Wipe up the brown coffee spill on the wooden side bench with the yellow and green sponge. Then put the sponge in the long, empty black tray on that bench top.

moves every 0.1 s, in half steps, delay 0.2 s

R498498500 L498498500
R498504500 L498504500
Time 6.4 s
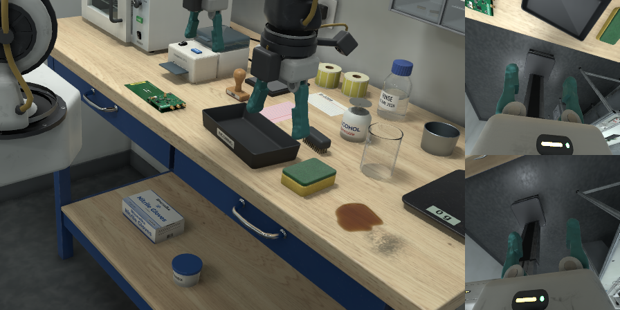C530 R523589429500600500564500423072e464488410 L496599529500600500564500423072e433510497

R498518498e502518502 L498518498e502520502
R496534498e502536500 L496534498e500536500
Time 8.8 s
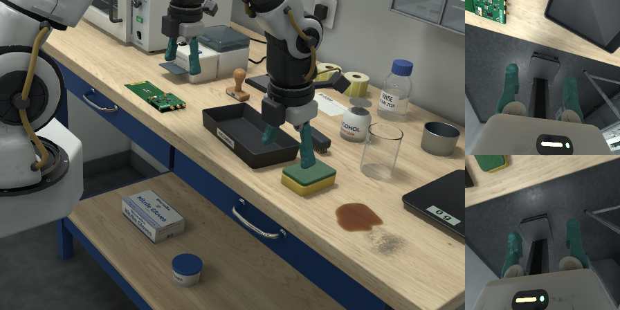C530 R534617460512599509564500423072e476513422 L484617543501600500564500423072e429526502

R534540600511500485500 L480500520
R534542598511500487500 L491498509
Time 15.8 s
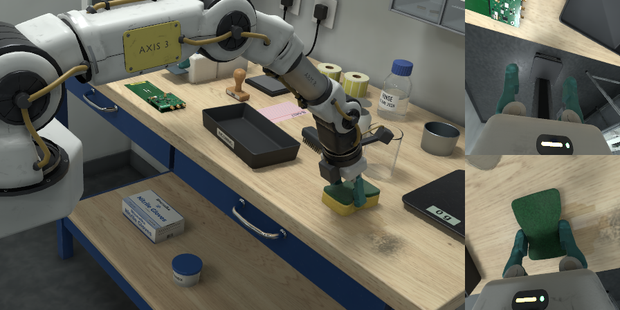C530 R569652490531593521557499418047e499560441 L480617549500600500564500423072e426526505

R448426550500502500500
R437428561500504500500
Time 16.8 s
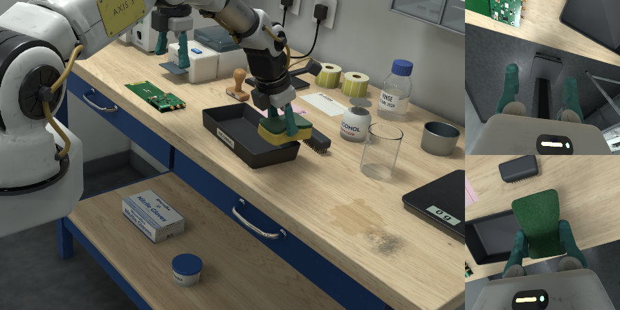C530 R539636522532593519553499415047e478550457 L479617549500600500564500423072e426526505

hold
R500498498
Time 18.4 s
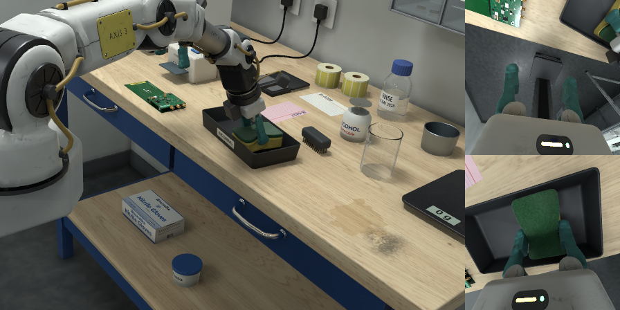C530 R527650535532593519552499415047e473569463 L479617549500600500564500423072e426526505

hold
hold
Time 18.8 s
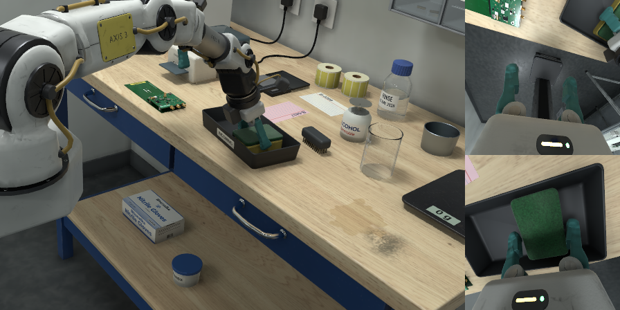C530 R527651535532593519552499415072e473570463 L479617549500600500564500423072e426526505

hold
hold
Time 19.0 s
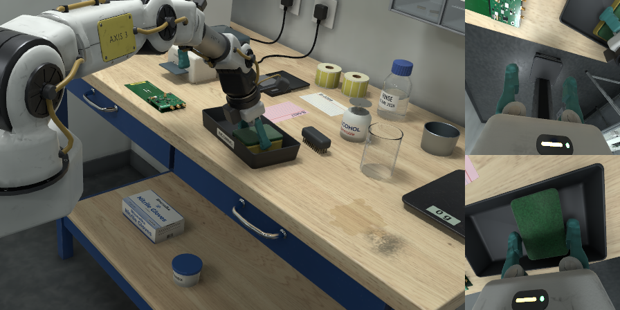C530 R527651535532593519552499415072e473570463 L479617549500600500564500423072e426526505

R498496494
hold
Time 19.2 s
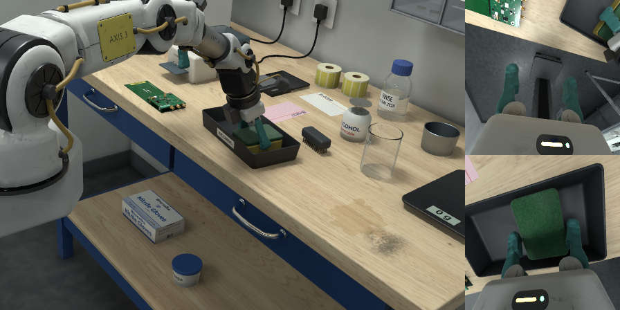C530 R527651535532593519552499415072e473570463 L479617549500600500564500423072e426526505

hold
hold
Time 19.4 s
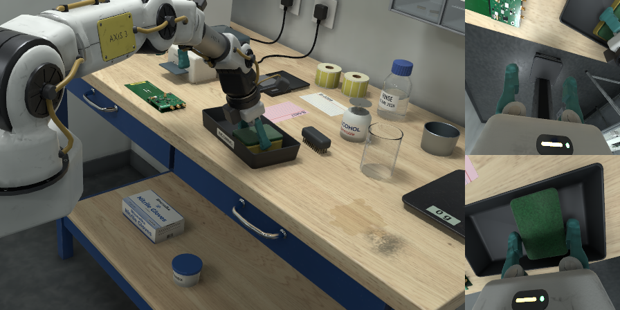C530 R526651535532593519552499415072e473570463 L479617549500600500564500423072e426526505

R496474494
R491448491
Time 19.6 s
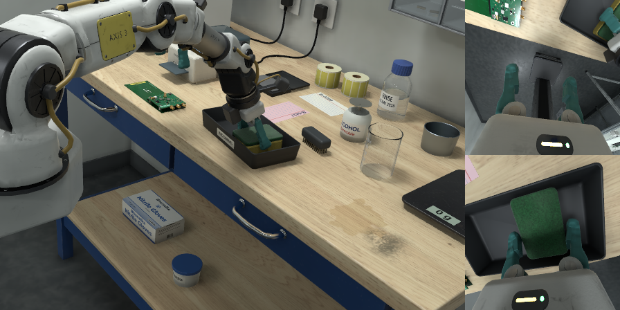C530 R526651535532593519552499415072e473570463 L479617549500600500564500423072e426526505

R483422487
R474416480
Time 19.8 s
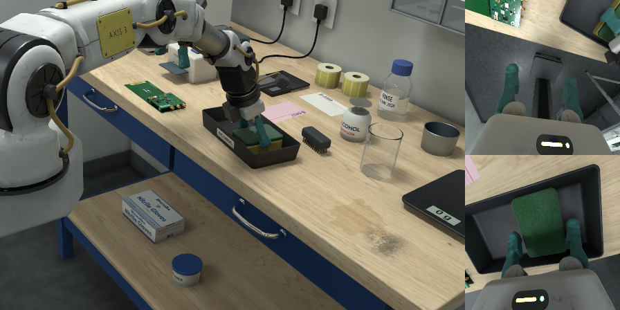C530 R526648535532593519552500415072e472568463 L479617549500600500564500423072e426526505

R462416475
R455424470
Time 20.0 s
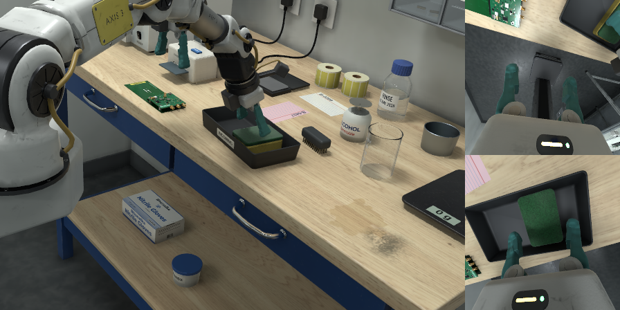C530 R524640534532593520552500415072e471560463 L479617549500600500564500423072e426526505

R456436472
R462452475
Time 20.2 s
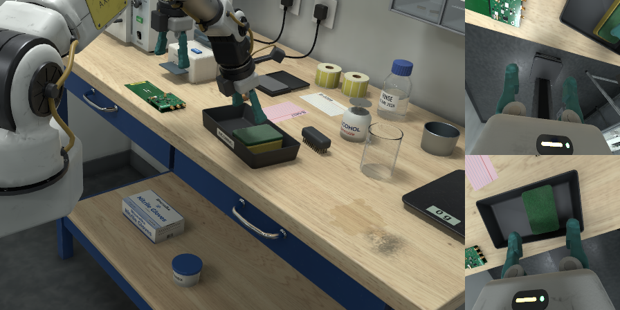C530 R522634532532593520552500415072e468550462 L479617549500600500564500423072e426526505

R479472484
hold
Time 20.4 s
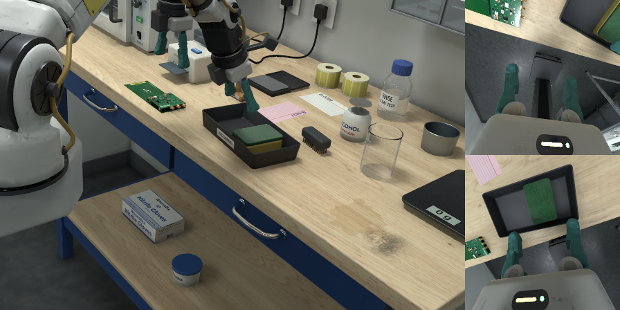C530 R517628529532592520552500415072e464541460 L479617549500600500564500423072e426526505

hold
hold
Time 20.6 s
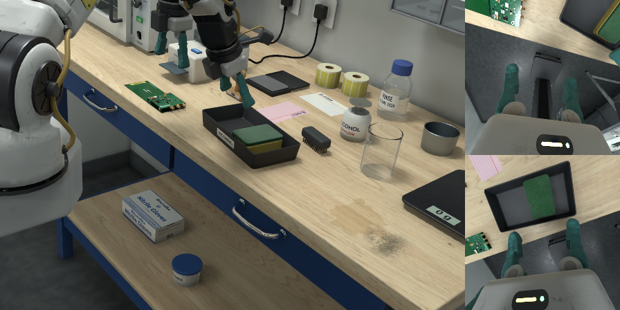C530 R515624527532593520552500415072e462538459 L479617549500600500564500423072e426526505

hold
R498498496
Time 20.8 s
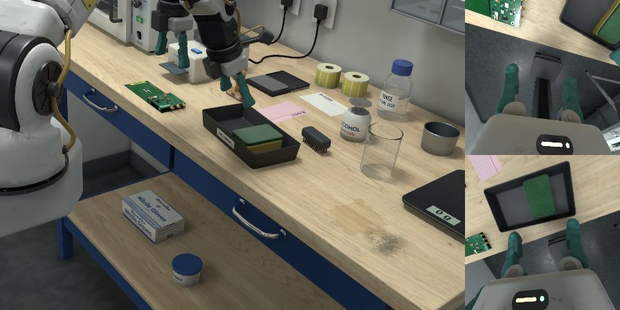C530 R515624528532593519552500415072e462538459 L479617549500600500564500423072e426526505

hold
hold
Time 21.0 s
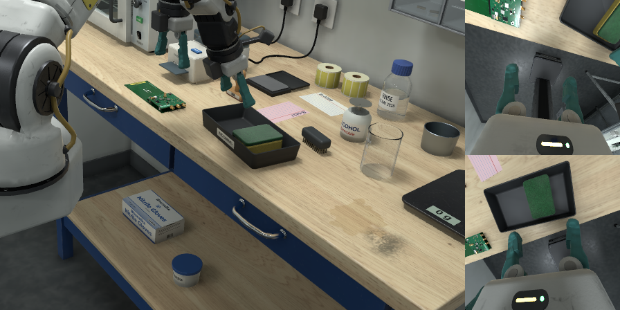C530 R515624528532593519552500415072e462538459 L479617549500600500564500423072e426526505

hold
hold
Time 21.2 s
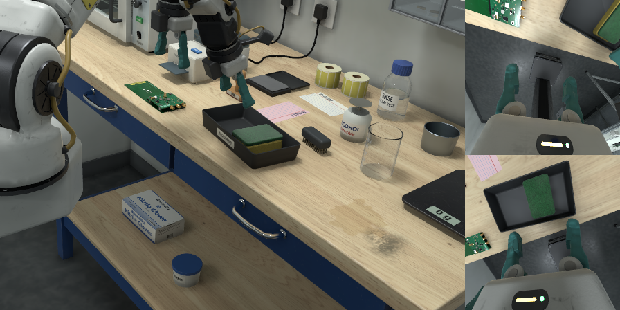C530 R515624527532593519552499415072e462538459 L479617549500600500564500423072e426526505

hold
hold
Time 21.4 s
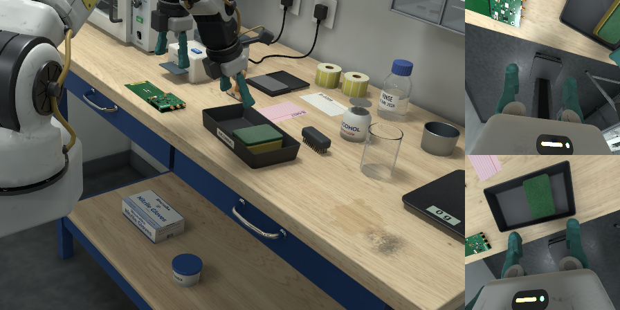C530 R515624528532593519552499415072e462538459 L479617549500600500564500423072e426526505

hold
hold
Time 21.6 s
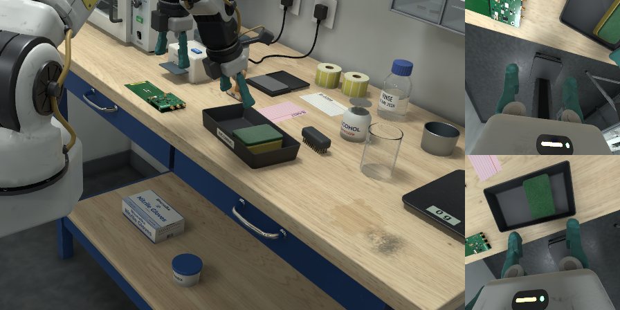C530 R515624528532593519552499415072e462538459 L479617549500600500564500423072e426526505

hold
hold
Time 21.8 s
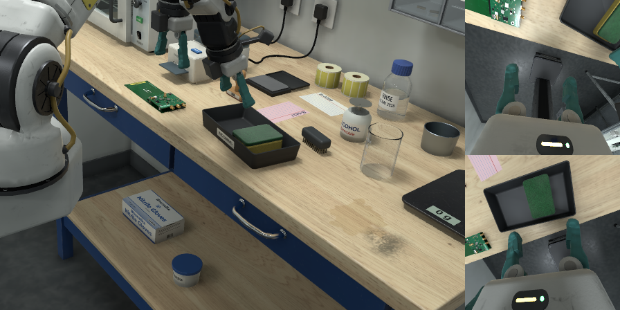C530 R515624528532593519552499415072e462538459 L479617549500600500564500423072e426526505

hold
hold
